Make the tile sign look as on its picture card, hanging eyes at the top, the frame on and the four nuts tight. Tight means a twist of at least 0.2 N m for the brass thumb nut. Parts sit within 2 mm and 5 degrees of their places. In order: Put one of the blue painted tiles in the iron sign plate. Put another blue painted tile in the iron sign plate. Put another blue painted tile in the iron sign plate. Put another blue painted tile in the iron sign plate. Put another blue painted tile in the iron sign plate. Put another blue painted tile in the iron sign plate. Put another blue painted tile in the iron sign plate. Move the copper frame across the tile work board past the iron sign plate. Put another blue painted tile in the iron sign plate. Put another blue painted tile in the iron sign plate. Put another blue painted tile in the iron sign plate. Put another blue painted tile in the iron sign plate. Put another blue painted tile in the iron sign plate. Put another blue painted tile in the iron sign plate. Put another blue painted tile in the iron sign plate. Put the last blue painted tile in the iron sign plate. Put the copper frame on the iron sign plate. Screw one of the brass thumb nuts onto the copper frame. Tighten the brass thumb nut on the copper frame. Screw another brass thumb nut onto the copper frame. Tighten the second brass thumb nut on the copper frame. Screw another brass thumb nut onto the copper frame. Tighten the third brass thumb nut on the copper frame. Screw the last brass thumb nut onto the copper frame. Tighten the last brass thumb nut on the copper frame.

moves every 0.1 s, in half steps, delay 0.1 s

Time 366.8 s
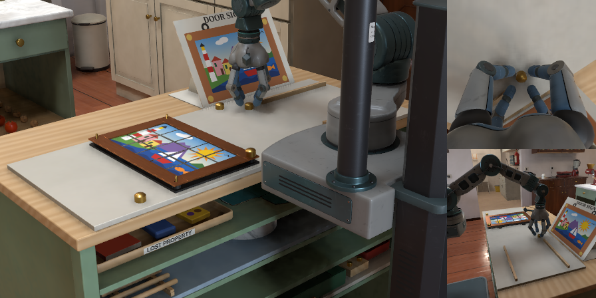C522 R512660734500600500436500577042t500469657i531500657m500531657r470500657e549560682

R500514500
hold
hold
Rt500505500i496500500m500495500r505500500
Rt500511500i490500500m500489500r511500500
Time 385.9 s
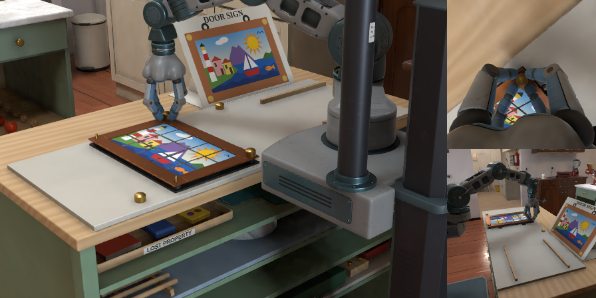C522 R457657703500600500571500430024t500478657i523500657m500521657r477500657e517569669

R500500500500548500500t500504498i492500496m500492496r507500496
R500500500500592500500t500505497i490500495m500490495r508500496
R500498500500616500500e500500500
R500498500500622500500t500506497i490500495m500489494r508500496
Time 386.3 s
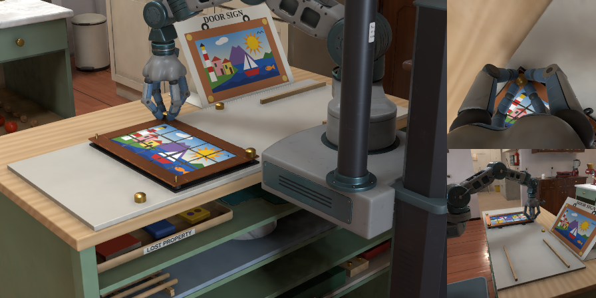C522 R457658703500600500544500410021t500480656i521500656m500520657r481500656e516568669

R500498500500624500500t500507497i488500495m500488494r510500496
R501498498500624500500i488500494m500487494r511500495
R501498498500624500500m500488494
R501496498500624500500r510500495e498498499
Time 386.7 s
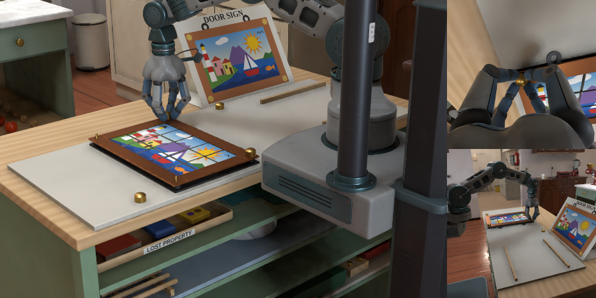C522 R457658703500600501458501409020t500480656i520500656m500519656r481500656e516567669

R501496498498624499500
R501496498499624502500
R499496497500624500500
R499496497500624500500e496496500
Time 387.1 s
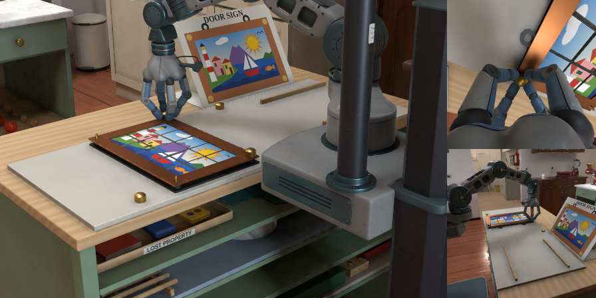C522 R457658704500600500403500476020t500480656i520500656m500519656r481500656e516566669

R499498497498624499500
R499496497499624502500
R499496497500624500500e501494498
R499496497500624500500
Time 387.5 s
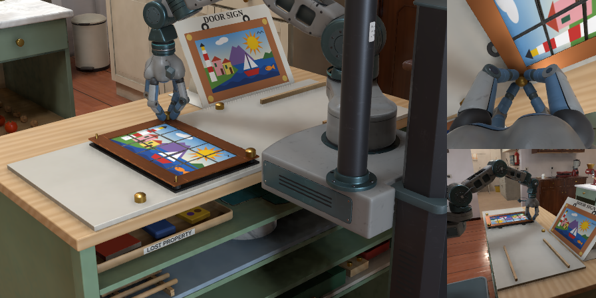C522 R458658704500600500421500561020t500480656i520500656m500519656r481500656e515565669

R499496497500624500500
R499496497499624502500
R499496497501624503500e503496499
R499496497500624500500
